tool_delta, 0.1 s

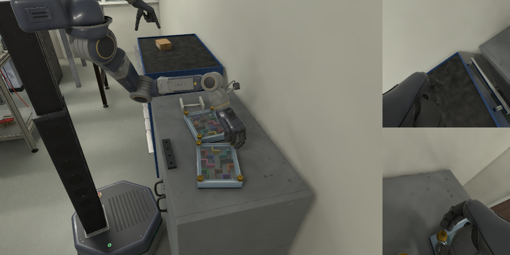R 156 592 704, 0 100 0, 63 0 -77, 28, tips 15 24 125, 24 67 125, 6 68 125, -10 40 65, -21 39 59. L -221 341 1309, 0 100 0, -94 0 -33, 71, tips 15 12 123, 15 -104 124, 6 -44 74, -10 -41 66, -21 -39 60. Base. Camera 643, 0 60 80, 100 0 0

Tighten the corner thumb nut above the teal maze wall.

R500499499500500500498t500502500i500500500m500500500r500500500l500500500 L500500500500500500499t500500501i500498500m500500500r501500500l500500500 B500500500
